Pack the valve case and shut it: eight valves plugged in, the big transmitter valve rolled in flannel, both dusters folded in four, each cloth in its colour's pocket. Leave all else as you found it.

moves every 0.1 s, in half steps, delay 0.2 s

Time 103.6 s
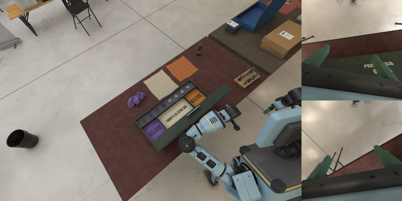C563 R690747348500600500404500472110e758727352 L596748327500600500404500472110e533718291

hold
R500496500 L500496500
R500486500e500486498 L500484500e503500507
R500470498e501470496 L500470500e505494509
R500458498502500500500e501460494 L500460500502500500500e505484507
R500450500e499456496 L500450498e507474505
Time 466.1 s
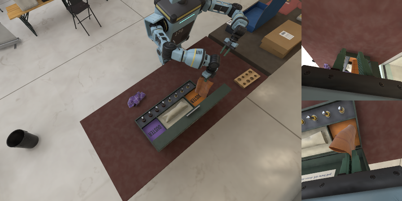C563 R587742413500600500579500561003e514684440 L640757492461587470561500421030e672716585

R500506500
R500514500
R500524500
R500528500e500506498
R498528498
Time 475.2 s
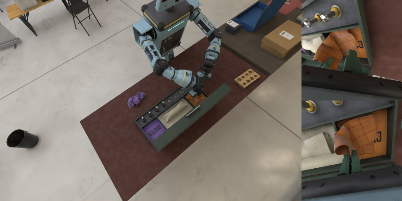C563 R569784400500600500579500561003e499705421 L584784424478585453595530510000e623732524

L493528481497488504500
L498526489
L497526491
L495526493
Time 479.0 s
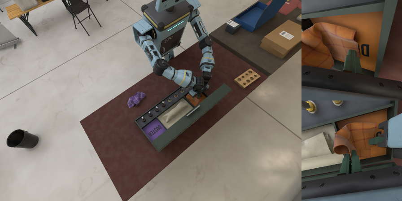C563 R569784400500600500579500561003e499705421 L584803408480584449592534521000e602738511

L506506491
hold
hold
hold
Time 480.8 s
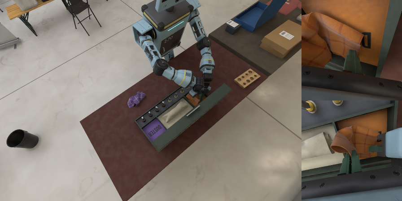C563 R569784400500600500579500561003e499705421 L588803402483581444593533519000e596736507

L502504500
hold
L502500502
L501492504
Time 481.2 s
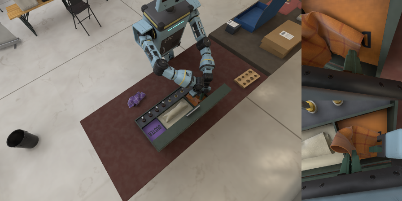C563 R569784400500600500579500561003e499705421 L588803402483581444593533519000e595736506

L501484504
L501474508
L497464520502502502500e548490518
L496456534506500503500e561486525
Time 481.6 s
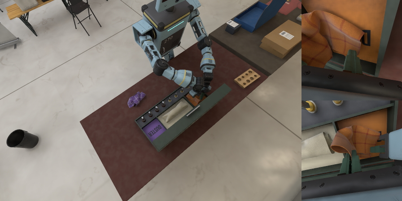C563 R569784400500600500579500561003e499705421 L588800403483581444593532519000e598736508

L493446550508500503500
L493442566510502504500
L500444571508512499500
R500498500 L505450574509522493500
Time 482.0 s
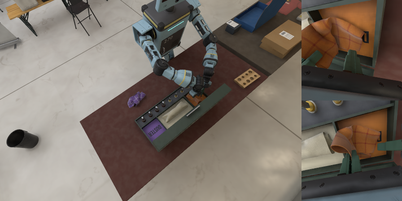C563 R569784400500600500579500561003e499705421 L587790411482583447592533520000e611734514

R502488502 L513456575508528491500
R505472505 L519458574508532489500
R511456508 L527462576508534489500e551466543
R512442510 L533464579508536489500
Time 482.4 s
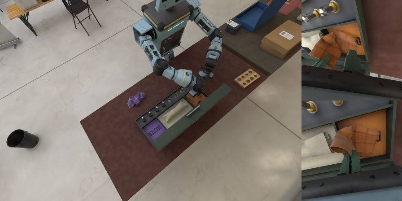C563 R569782400500600500579500561003e499704421 L589780427479587455596528507000e624730524

R514436513 L535470579508536489500
R512436512 L535474579508536489500
R512436512 L535482579506536489500
R512434510 L534488583504536489500
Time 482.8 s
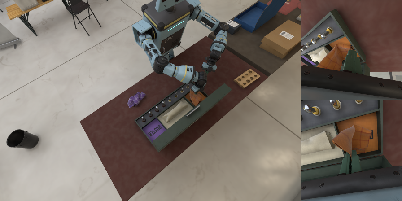C563 R572769402500600500579500561003e499698421 L596772444476591465597519484000e635724534

R512434512 L534492585502534490500
R512436514 L535492587500534490500
R514436515 L537494592500536490500e529480576
R515438517 L535496591502536490500e525478577
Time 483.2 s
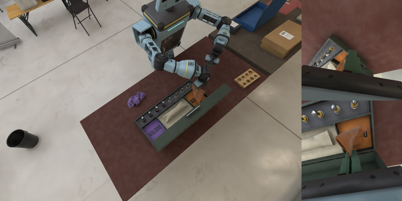C563 R575755405500600500579500561003e500691422 L603770462476593473591512460000e642721547

R515442521 L535496589500534490500e519480576
R516442527 L535496589500534490500
R514448537 L533496589502532490500
R513450543 L532496585501530492500
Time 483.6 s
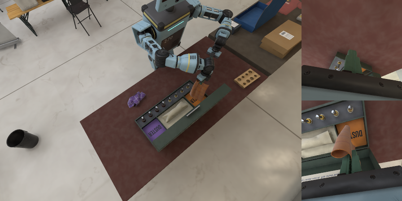C563 R578742409500600500579500561003e502684424 L611769482478595479578504437000e648716565

R512456549 L526500570499526494500
R511462555e508470512 L520500550501518496500
R508470558e506472511 L510500526501508496500
R508478558e506478511 L503500507500502498500
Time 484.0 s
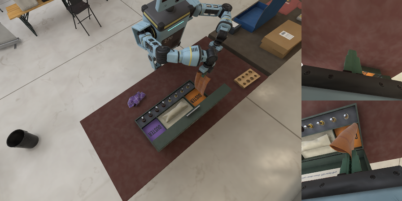C563 R581730420500600500579500561003e504676427 L617768500479596484562500422000e649713583

R507488562 L500500500
R507498566
R504504568
R503504565
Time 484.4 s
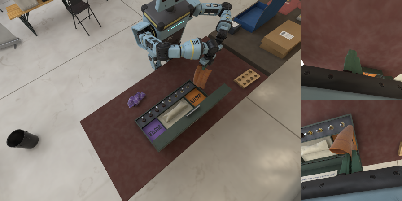C563 R582727432500600500579500561003e505673428 L618768501480597484561500421000e649712584

R499504565
R497506566
R496506568
R494508568
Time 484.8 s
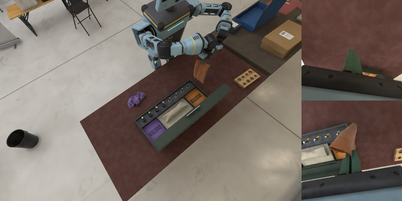C563 R582728447500600500579500561003e506672430 L618768501480597484561500421000e649712584

R493508566
R493510566e514488513
R493512566
R491516563
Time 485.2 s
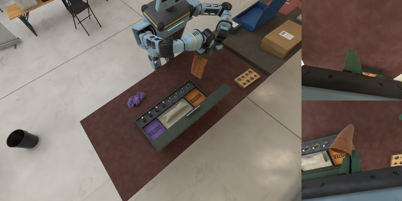C563 R581730461500600500579500561003e509671432 L618768501480597484561500421000e649712584

R489516563
R488522559
R488532555
R489540551
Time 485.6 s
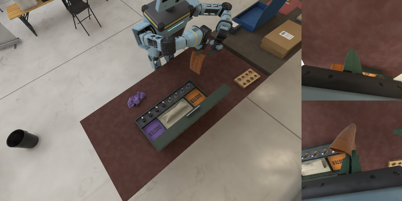C563 R578734475500600500579500561003e513669435 L618768501480597484561500421000e649713584

R487546549
R487548542e520512512
R490540533e516508511
R492528523
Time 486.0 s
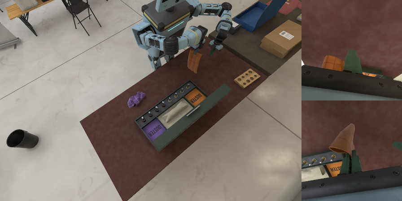C563 R576743486500600500579500561003e517671437 L618768501480597484561500421000e649713584

R496514511
hold
R500500500
hold
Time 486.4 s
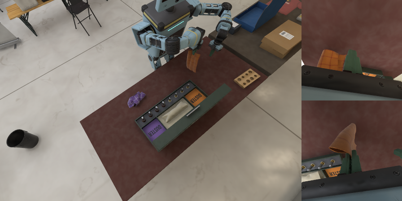C563 R574748490500600500579500561003e520673439 L618768501480597484561500421000e649712584

hold
hold
hold
hold
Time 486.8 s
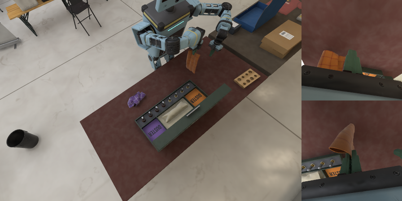C563 R574748490500600500579500561003e520673439 L618768501480597484561500421000e649712584

hold
hold
hold
hold
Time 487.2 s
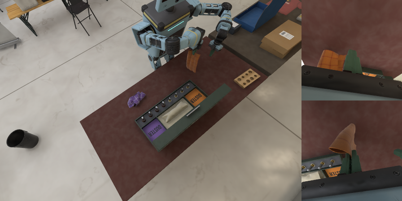C563 R574748490500600500579500561003e520673439 L618768501480597484561500421000e649712584

hold
hold
hold
hold
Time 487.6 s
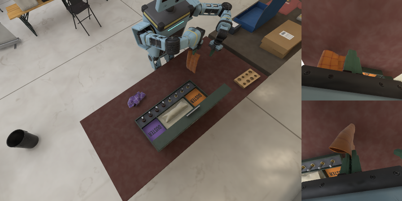C563 R574748490500600500579500561003e520673439 L618768501480597484561500421000e649712584

hold
hold
hold
hold
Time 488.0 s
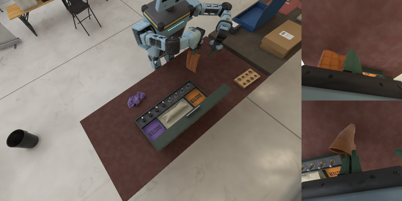C563 R574748490500600500579500561003e520673439 L618768501480597484561500421000e649712584

hold
hold
R498510498
R497520495
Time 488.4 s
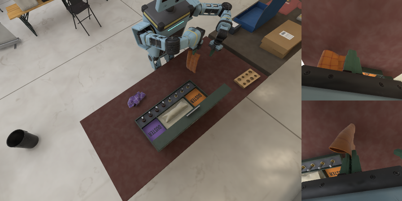C563 R574748490500600500579500561003e520673439 L618768501480597484561500421000e649712584

R493530493
R487534492503500496500
R482534489506500491500
R478532484508500489500
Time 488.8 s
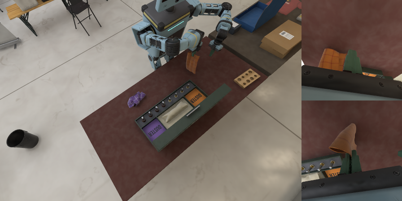C563 R573753489500600500579500561003e520675438 L618768501480597484561500421000e649712584

R477528482510500490500
R473526481510500490500
R471522481508500489500
R471520481508500489500
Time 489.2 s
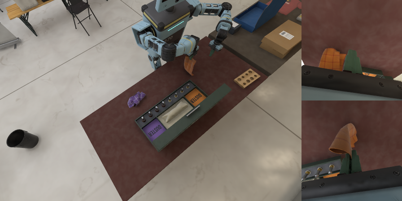C563 R568759486508599506579490561003e513680431 L618768501480597484561500421000e649712584

R473520479508500489500e450514471
R473520479508500489500e450514473
R473522479508500489500e448520475
R473526479508500489500e449524477
